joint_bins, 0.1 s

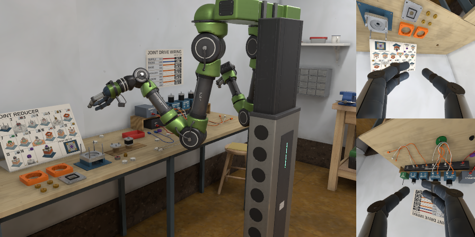R joints 23 3 137 -46 -80 -97, 493 -495 1170, 69 -41 -59, 34 91 -24, 24, tips 0 -21 146, 12 20 146, -12 20 146. L joints 23 3 137 -46 -80 -98, 494 496 1170, 69 41 -60, -34 91 24, 25, tips 0 21 145, 12 -21 146, -12 -20 146. Torso joints 678. Base. Camera -689 1268 1443, 65 -73 -24, -75 -67 0

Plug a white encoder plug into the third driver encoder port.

120 124 129 122 127 131 48 128 128 128 128 128 128 128 128 128 128 128 128 128 128 128 50 128 128 128 128 128 128 128 128 128 128 128 128 128
